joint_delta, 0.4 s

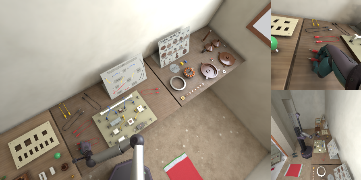R joints 18 96 65 108 28 -61 -50, 493 310 2, 4 43 -90, 100 -9 0, 1, tips 18 34 106, 19 57 108, 6 45 65, -10 42 58, -22 41 53. Torso joints 729. Base. Camera 355 14 1323, 35 -20 -91, -31 -95 9

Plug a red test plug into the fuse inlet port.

R502485509510516496497499t500502500i500498499m500499501r500500502l500499502 B500500500
